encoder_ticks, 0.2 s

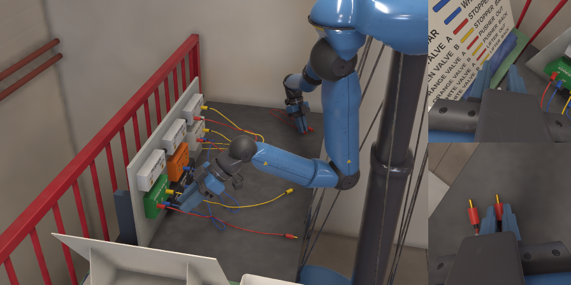R joints 64 26 39 -9 -89 159, 215 -575 17, -32 28 -91, 66 75 0, 12. L joints 27 -16 136 -1 -72 1, 429 399 307, 65 35 -67, 47 -88 0, 28. Torso joints 806. Base. Camera 32 1381 1157, 25 -81 -53, -96 -28 -3
2776,2349,2497,1942,1033,3859,12,2358,1865,3596,2039,1227,2059,28,806,0,0,2048

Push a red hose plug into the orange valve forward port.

2775,2344,2511,1941,1024,3859,0,2357,1865,3596,2039,1227,2060,28,806,0,0,2048
